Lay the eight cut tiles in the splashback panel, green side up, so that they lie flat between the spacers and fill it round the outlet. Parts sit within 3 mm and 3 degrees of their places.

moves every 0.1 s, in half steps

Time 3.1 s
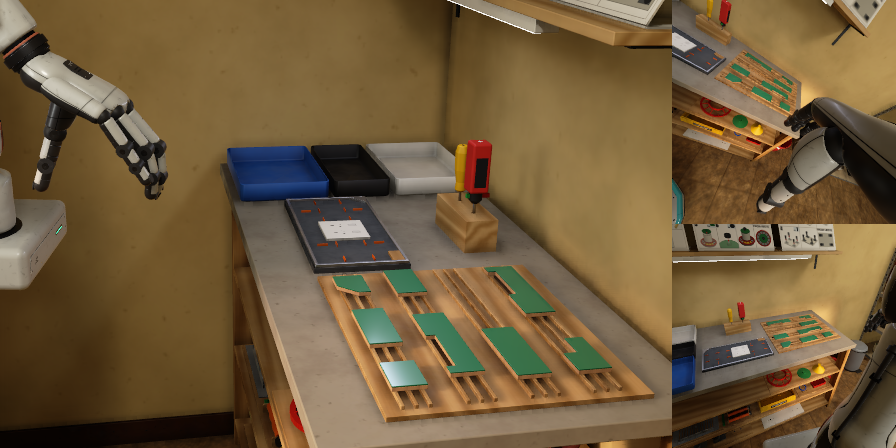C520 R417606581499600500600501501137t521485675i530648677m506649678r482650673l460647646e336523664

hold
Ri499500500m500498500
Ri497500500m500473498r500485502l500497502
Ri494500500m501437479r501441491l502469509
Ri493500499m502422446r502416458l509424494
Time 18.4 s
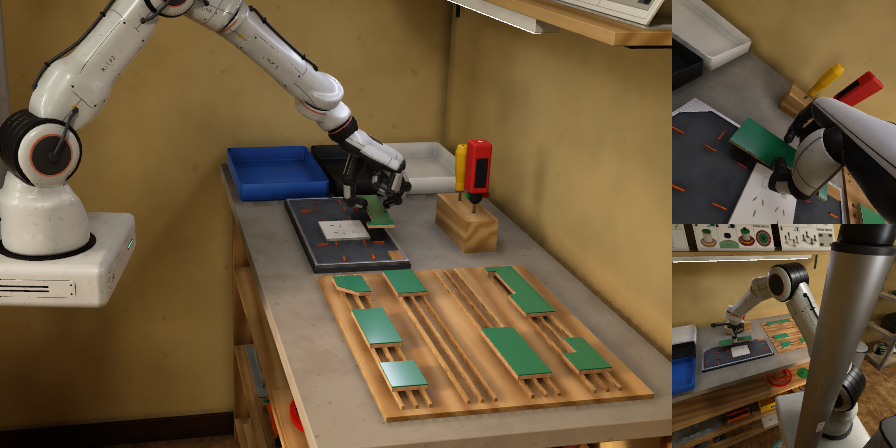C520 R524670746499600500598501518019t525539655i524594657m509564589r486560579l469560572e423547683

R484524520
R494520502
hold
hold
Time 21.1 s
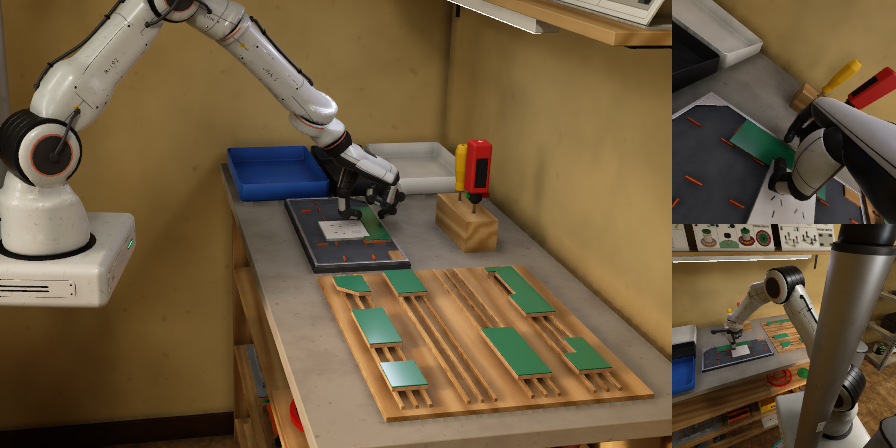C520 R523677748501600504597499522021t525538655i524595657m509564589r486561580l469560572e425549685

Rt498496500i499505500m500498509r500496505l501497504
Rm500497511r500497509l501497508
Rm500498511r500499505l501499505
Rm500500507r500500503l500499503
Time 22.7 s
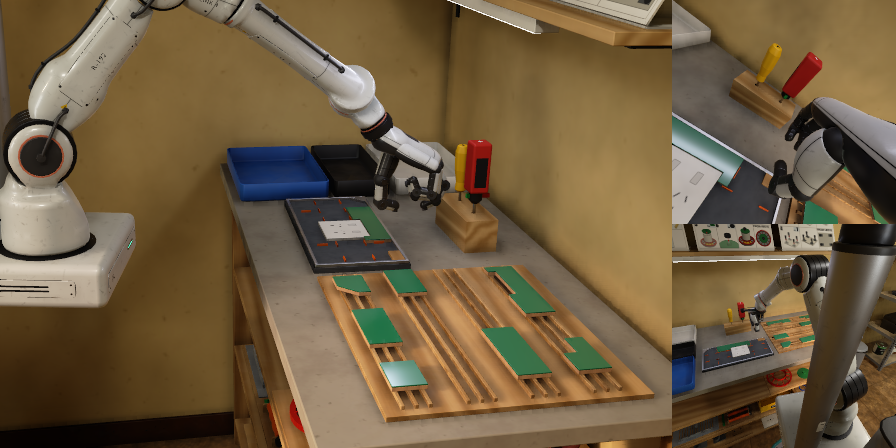C520 R543658707499600503598500521025t523534655i523599657m509562605r486557594l469555585e425541665

R576494385
R580498389498500500500
R586502392
R588508398498502498500
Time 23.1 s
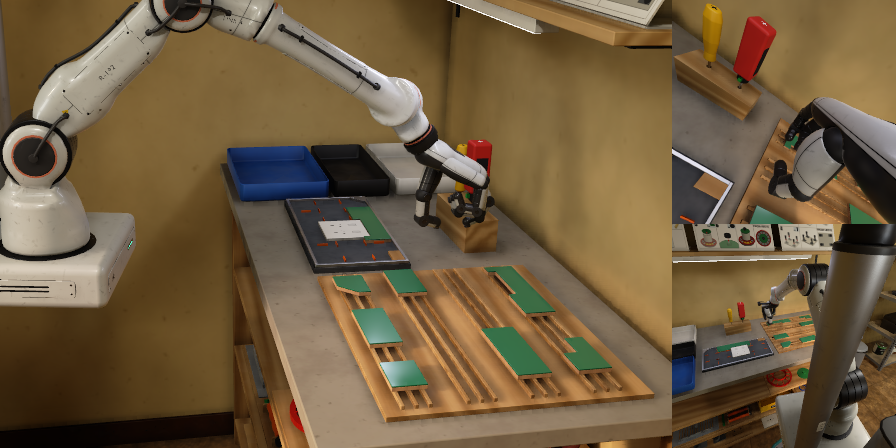C520 R562658683498600502598502522025t523534655i523599657m509562605r486557594l469555585e436549657

R586516406
R590522408
R589528418
R581534431
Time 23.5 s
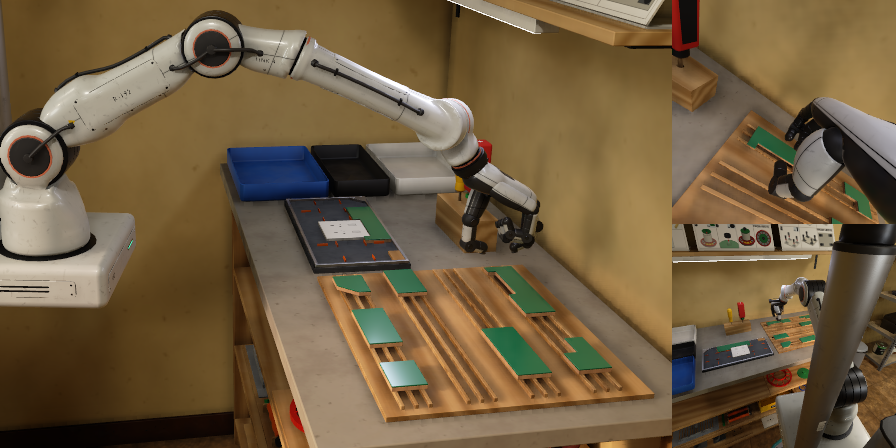C520 R581664664497600502598502521025t523534655i523599657m509562605r486557594l469555585e450566649

R561538449498502496500
R541538467
R522532486498500496500
R510522496
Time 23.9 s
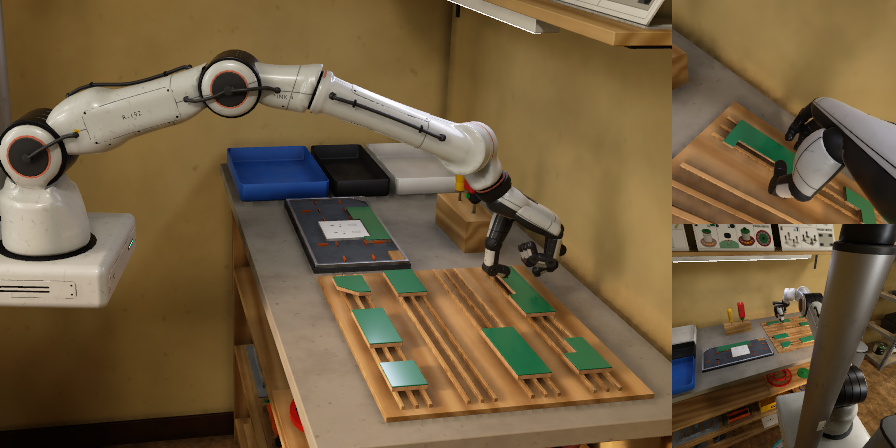C520 R589672658498600501598502521025t523534655i523599657m509562605r486557594l469555585e458581646

hold
hold
R498498502
hold
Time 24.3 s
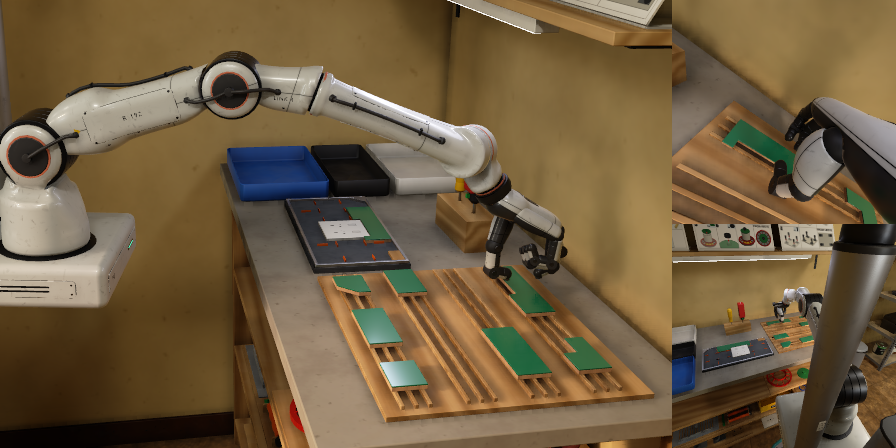C520 R590673658499600500598501521025t523534655i523599657m509562605r486557594l469555585e458582646

R498508500t500499500
R498520498
R498526498
R498518498
